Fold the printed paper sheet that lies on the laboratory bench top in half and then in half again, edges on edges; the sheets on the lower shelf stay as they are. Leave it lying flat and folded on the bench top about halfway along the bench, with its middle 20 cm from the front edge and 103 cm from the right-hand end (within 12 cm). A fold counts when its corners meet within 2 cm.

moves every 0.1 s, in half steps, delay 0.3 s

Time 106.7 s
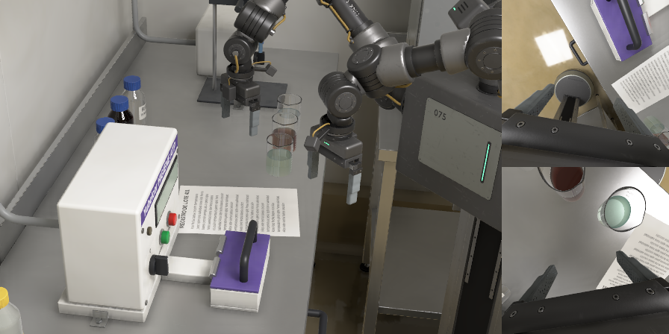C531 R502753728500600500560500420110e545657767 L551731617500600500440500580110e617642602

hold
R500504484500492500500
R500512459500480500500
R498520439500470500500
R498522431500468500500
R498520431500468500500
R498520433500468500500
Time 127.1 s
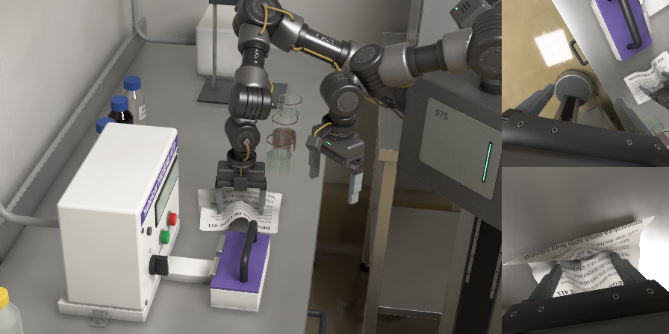C531 R504783671500600500600500498084e511678722 L552731617500600500440500580110e617642602

R497522505502500500490
R497522505500500500490
R497522505500500500490
R497522505502500500490
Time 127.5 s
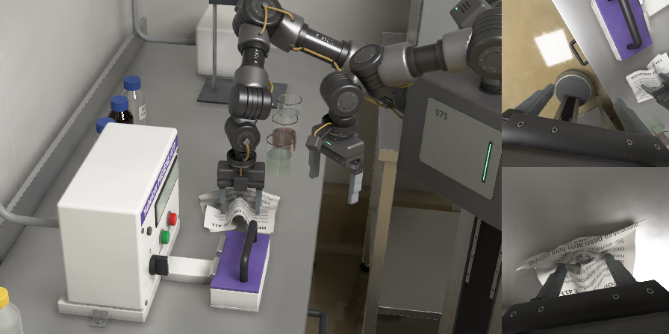C531 R504783671500600500600500497066e511678722 L552731617500600500440500580110e617642602

R497522505502500500490
R497522505500500500490
R497522505500500500490
R497522505500500500490
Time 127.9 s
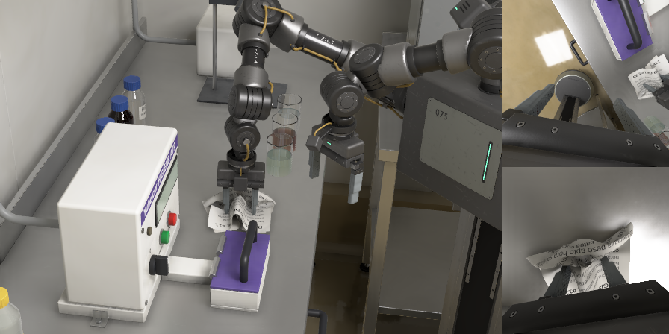C531 R504783671500600500600500498048e511678722 L552731617500600500440500580110e617642602

R497522505502500500490
hold
hold
R497514505500500500492
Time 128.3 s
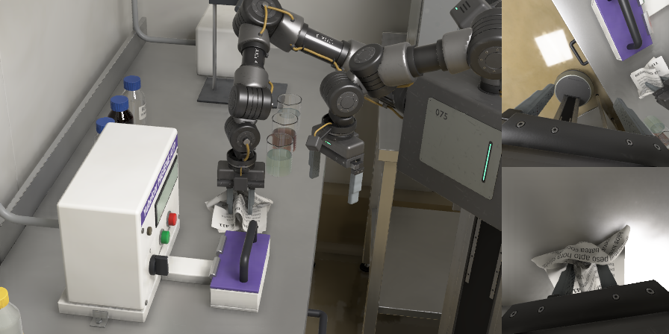C531 R504783671500600500600500498031e511678722 L552731617500600500440500580110e617642602

R497498505
R499488502500500500490
R500482502
R502478501500500500494
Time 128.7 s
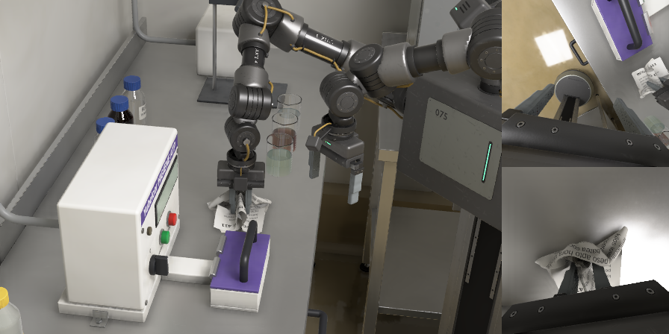C531 R504783671500600500600500498024e511678722 L552731617500600500440500580110e617642602

R502478500
R500484500500500500497
hold
R500500500500500500504
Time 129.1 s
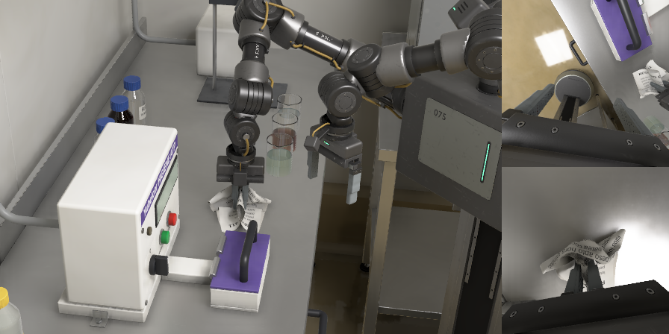C531 R504779672500600500600500498009e512676723 L551731617500600500440500580110e617642602

R500500500
hold
hold
R500500500500500500497
